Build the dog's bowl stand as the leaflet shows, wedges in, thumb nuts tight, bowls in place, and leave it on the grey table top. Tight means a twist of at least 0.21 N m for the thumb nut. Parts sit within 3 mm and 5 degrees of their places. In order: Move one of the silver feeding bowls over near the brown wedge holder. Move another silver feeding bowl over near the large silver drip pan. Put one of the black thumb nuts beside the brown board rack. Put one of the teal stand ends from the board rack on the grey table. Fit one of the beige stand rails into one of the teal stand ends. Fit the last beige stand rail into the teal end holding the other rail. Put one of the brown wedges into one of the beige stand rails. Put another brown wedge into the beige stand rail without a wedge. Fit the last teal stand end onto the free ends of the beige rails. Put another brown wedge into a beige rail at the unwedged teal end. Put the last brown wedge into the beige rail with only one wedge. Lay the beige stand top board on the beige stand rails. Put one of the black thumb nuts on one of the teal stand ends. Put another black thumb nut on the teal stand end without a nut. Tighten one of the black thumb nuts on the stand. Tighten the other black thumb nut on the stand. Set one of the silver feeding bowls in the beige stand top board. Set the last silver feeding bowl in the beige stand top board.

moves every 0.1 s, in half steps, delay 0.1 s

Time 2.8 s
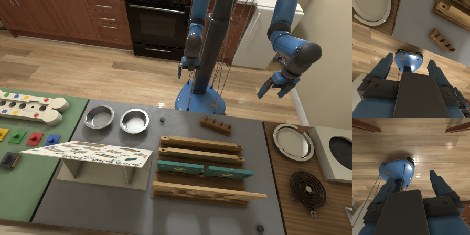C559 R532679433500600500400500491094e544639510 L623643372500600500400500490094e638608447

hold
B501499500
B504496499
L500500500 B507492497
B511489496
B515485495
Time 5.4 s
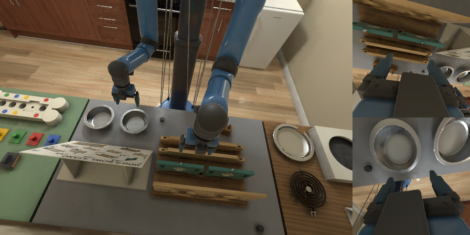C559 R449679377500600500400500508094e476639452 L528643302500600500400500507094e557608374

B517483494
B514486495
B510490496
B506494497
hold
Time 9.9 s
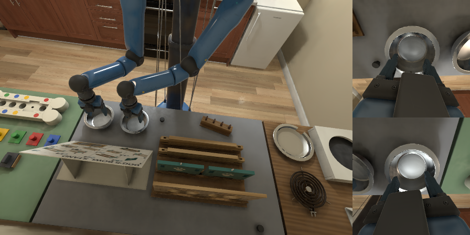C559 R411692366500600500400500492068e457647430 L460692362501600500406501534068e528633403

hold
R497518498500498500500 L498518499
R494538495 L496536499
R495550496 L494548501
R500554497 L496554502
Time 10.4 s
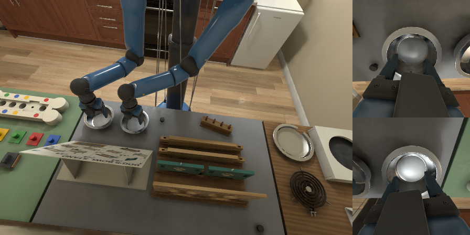C559 R411697366500600500400500492068e457647430 L459697362500600500406500534068e528633403

R503548500 L499552502
R502534501499500502526 L502540501499500502526
R502518501 L503520500
L503506500
hold
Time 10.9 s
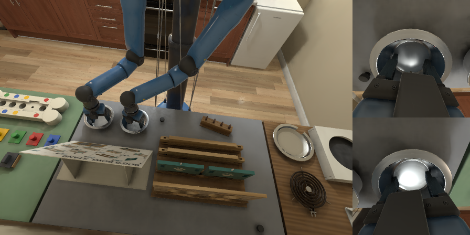C559 R411707366500600500400500492072e457647431 L459707362500600500406500534068e526632402

hold
hold
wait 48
R500496500
hold
hold
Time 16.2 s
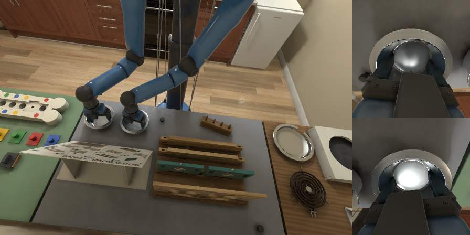C559 R411707366500600500400500492086e458647431 L459708362500600500406500534085e526632402

hold
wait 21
R504472501 L504474501
R514446498 L511450499502500501500
R545442497 L537444491502500504500
R576448496503500500500 L567450486502500507500
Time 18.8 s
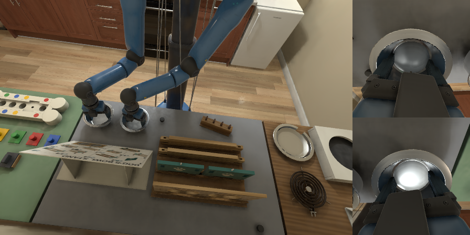C559 R413699365500600500400500492086e458647431 L461701361499600500406499534085e529633403

R595460495 L585456485504500508500
R602472495 L593462488502500507500
R607484499 L596468491499500504500
R607490502 L596470493498500503500
R608492505 L598472495
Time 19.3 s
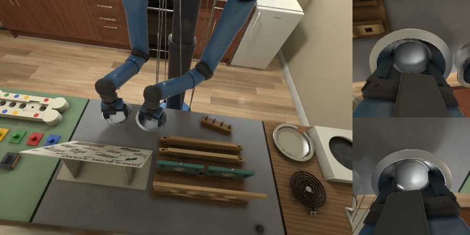C559 R440691364499600501400499492086e463648438 L485690358492600501406492534085e547642409

R609492506501500498500 L599476496497500500500
R610492504 L603478494496500499500
R613496504 L606482491494500498500
R616500504 L609486490494500498500
R616500504 L610488489
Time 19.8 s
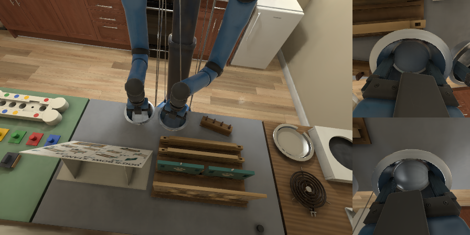C559 R467689365499600501400499492086e463648442 L510684356491600498406492534085e563647418

R616500504 L607490489495498496500
R617504502498498499500 L605490492494498495500
R614510502 L605492495495500496500
R612516506 L606494496495500496500
R605524508500500497500 L608494495495498496500
